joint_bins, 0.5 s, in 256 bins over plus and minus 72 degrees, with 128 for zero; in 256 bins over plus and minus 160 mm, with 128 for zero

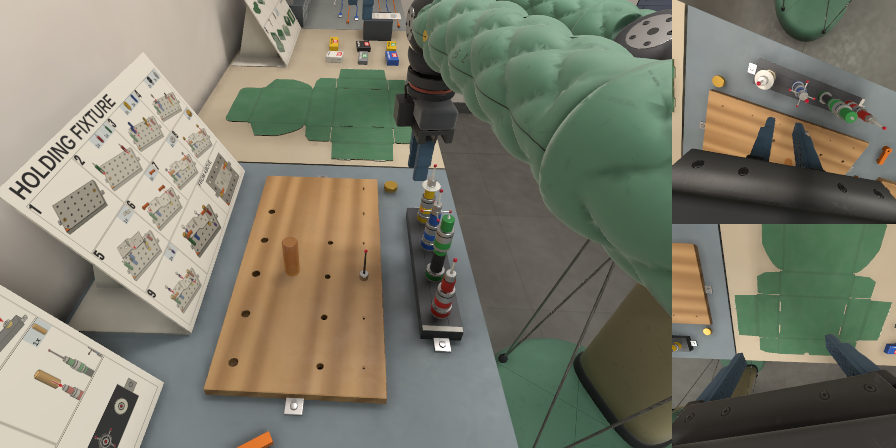R joints 53 90 -25 115 -78 115 -152, 528 -612 273, 0 0 -100, 0 -100 0, 110. L joints 107 16 -93 115 105 -85 -91, 555 -149 160, 0 0 -100, 15 99 0, 26. Torso joints 580. Base. Camera 798 336 516, -17 -72 -67, -98 22 1

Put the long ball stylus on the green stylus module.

128 128 128 128 128 128 128 255 134 132 117 126 130 136 218 60 128 128 128 128
